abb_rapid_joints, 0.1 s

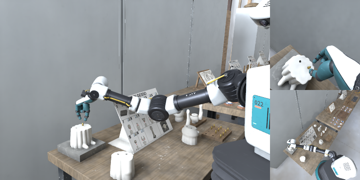R joints 51 46 56 16 -71 25, 537 -697 174, 3 -4 -100, 64 -77 5, 10, tips 16 29 124, 16 65 125, 6 43 66, -10 42 58, -22 40 53. Torso joints 256. Base. Camera 683 432 585, -36 -91 -22, -93 36 1
MoveAbsJ [51.2,46.4,55.8,15.7,-71.5,25.2], vmax, fine, tool0;
g_MoveTo 10.3;
Set_thumb [16.0,28.5,124.1];
Set_index [15.9,64.9,125.3];
Set_middle [6.4,42.8,65.6];
Set_ring [-10.3,41.6,58.4];
Set_little [-22.2,40.4,52.7];
Set_torso [256.0];
Set_base [0.0,0.0,0.0];

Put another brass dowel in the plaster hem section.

MoveAbsJ [48.5,46.5,62.9,15.4,-76.9,29.0], vmax, fine, tool0;
g_MoveTo 12.4;
Set_thumb [15.3,27.1,124.0];
Set_index [15.5,67.1,125.4];
Set_middle [6.4,42.8,69.6];
Set_ring [-10.3,41.6,62.4];
Set_little [-21.1,39.6,57.1];
